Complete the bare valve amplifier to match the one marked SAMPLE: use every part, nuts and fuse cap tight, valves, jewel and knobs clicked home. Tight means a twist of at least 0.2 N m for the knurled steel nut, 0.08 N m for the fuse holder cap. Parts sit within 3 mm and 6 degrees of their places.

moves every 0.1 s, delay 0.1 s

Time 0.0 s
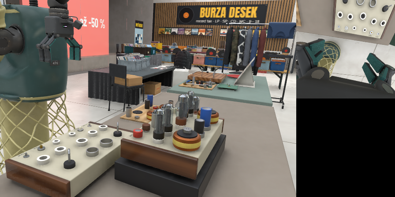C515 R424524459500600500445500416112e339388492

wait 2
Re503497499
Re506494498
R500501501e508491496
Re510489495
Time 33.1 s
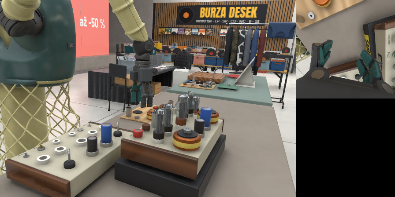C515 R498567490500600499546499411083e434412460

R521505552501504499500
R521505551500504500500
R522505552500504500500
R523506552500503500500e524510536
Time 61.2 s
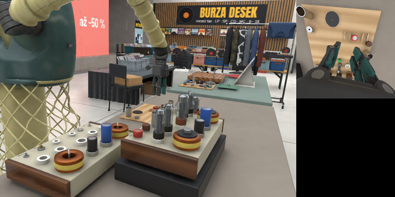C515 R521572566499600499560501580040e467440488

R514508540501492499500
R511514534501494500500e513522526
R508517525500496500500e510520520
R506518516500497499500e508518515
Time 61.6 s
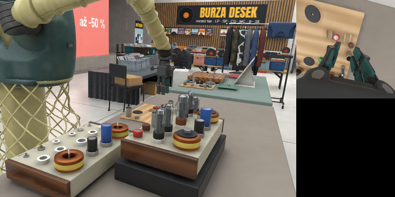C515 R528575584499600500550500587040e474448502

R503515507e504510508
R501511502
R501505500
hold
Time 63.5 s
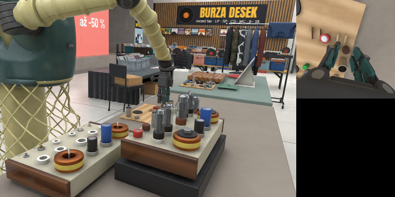C515 R529591588500600500548500588040e478459508

R500510500
R500507500
R500504500
hold
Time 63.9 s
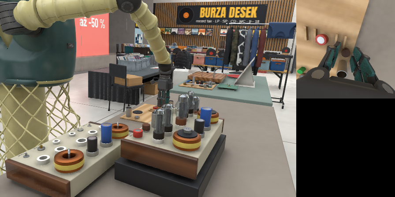C515 R529595588500600500548500588040e479462509

hold
R500500500500500500461
hold
hold
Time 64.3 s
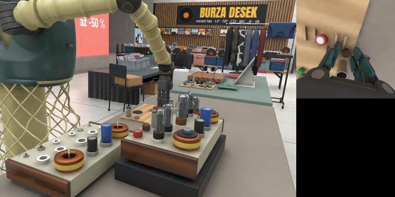C515 R529596588500600500548500588037e479462509

hold
hold
hold
R499495500
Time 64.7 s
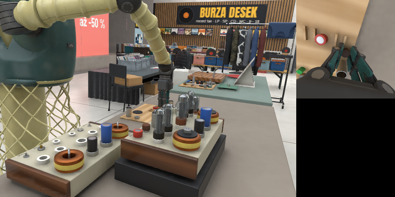C515 R530595588500600500548500588022e479462509

R499488500
R499479499
R498472496
R493468489500502501500e492478482
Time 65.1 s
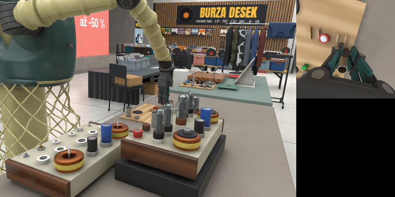C515 R529589587500600500548500588022e478459508

R487468480500504501500
R481474468500506500500
R475482459500508500500
R473490455500509501500e482478462
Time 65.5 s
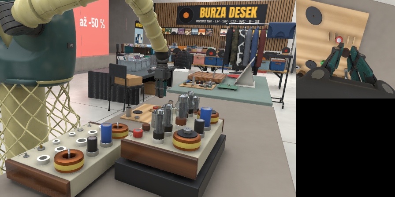C515 R523577577501600500554499584022e473446499

R473495453500509501500e482483461
R473497452500509501500e480483463
R472497453500509501500e479482465
R472497453500509501500e478483466
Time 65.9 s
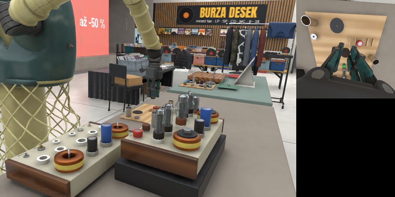C515 R510575557501600501565499576022e464437483

R473497453499508501500e477484467
R473497452499508501500e475486467
R473496452500509500500e473486466
R472496452500509500500e471487466
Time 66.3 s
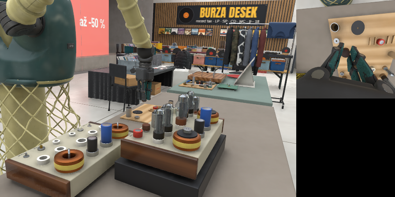C515 R498573537500600501574499567022e453430469

R472496452499509501500e470488467
R473496452499509501500e468489467
R473495452499509501500e466490467
R472495452500509501500e463490467
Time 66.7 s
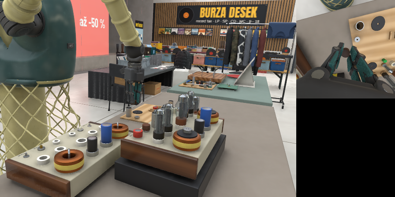C515 R486571516500600500582499557022e439424454

R471495453500509500500e461492468
R472496453499509500500e460494468
R473496453499509501500e459496469
R473496452499509501500e456497470
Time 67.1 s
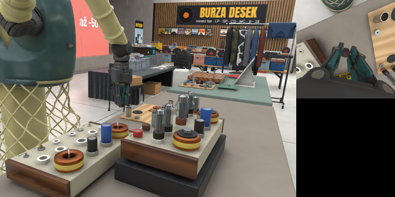C515 R473570496501600501589499545022e422421440

R473496452499509501500e453498471
R473496453499509500500e452499473
R474496453499509500500e451500475
R474496453499509501500e450502477
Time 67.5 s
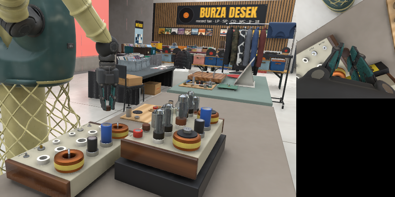C515 R461568476501600501595499533022e401421427

R473497452499509501500e448504479
R473497452499509501500e448504482
R473496453499509501500e449504485
R473495454499509501500e449503488
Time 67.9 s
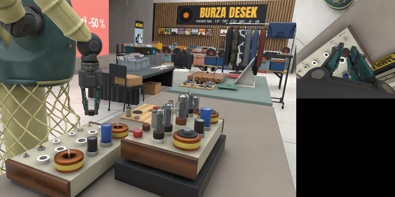C515 R449567456500600501598499520022e377423418

R473495453499509500500e450502492
R473496453499509501500e454501495
R473496453499509501500e468489505
R475497456499508501500e491469518
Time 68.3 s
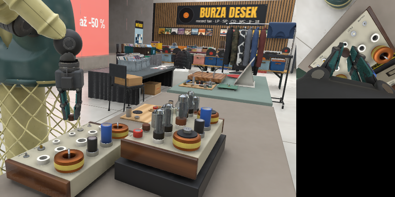C515 R436565437501600502600499506022e354425414

R477498460498507501500e510461524
R480502464498507501500e518467522
R483507470499506501500e521479516
R486513476499504500500e523489509
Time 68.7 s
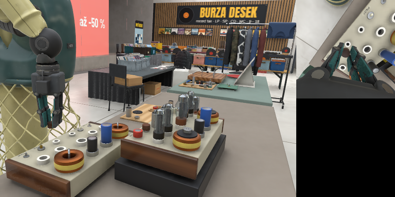C515 R426566421500600501600500496022e354412421

R490517481499503500500e523496504
R494517488e519502500
R497515495500501500500e512506498
R498510499e508506498
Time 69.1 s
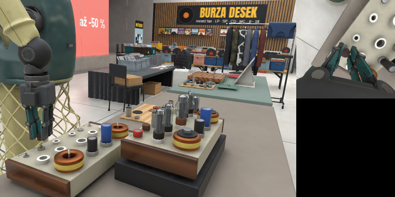C515 R422573413500600500600500492022e362411423

R499506500e505504498
Re503501499
hold
R500500501
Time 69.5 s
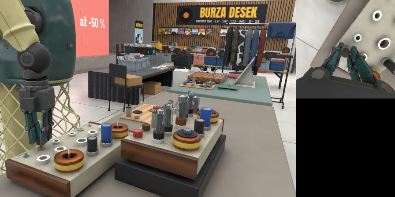C515 R422576413500600500600500491022e365412422

hold
hold
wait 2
R500499501
hold
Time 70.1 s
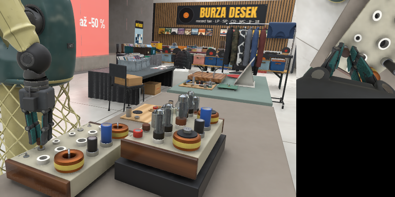C515 R422576413500600500600500492022e365412422

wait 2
R500502502
R499505502
R499506502
R500505501
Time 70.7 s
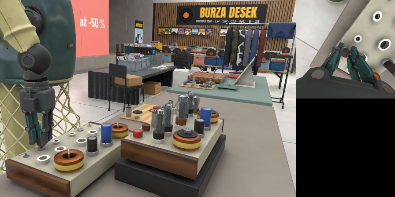C515 R422577414500600500600500492022e366413422

R500503500
hold
hold
R500500501
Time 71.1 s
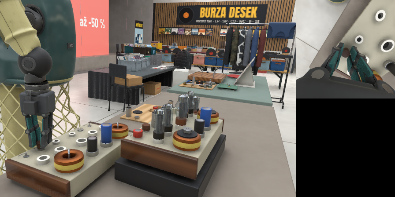C515 R421579414499600501600501491022e368414421

R500501501500504499500
R500502501500523499500e515494507
R500502501500544499500
R500502501500554500500
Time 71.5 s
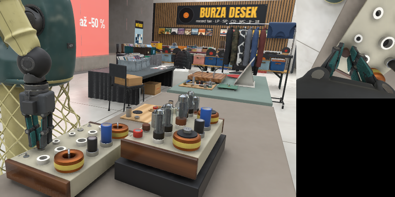C515 R421579414500600500597500478022e370413423

R500502501500556500500
R500502501499556500500
R500502501500556501500
R500502501500556501500
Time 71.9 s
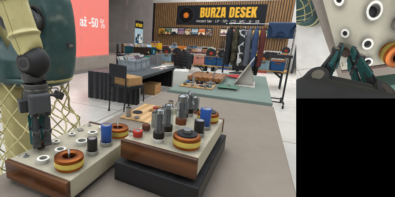C515 R422579414501600500551500414022e385407430

R500502501500555501500
R500502502500556501500
R500502502500556501500
R500502502501556500500
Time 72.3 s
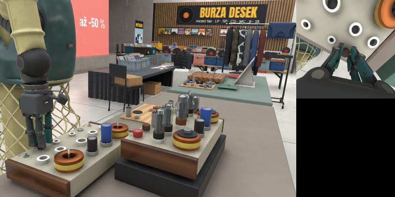C515 R422579414501600500472500404022e396405436

R500502502501556500500
R500502502501555500500
R500502502501555500500
R500502502501556500500
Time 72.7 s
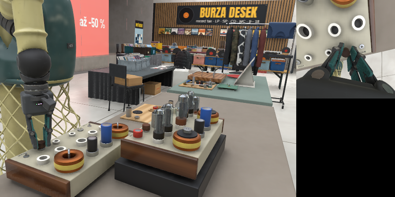C515 R421579414500600500411500455022e404405441

R500502502501555500500
R501502502501555500500
R501501502501556500500e516503510
R501501502500556500500
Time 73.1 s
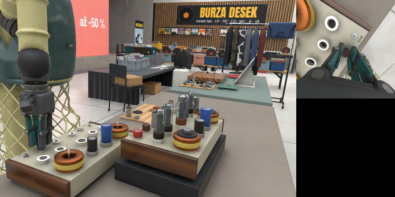C515 R421579414500600500406500535022e411405445

R500501502500556500500
R501501502501556500500
R501501502500555500500
R501501501500556500500e527508518
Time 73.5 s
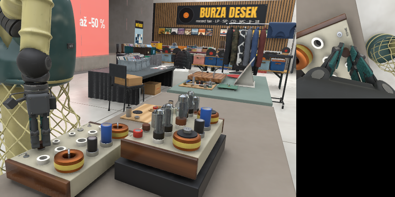C515 R421579414500600500462500592022e420407451

R501501501501552500500
R501501501500533500500
R501501501500513500500
hold
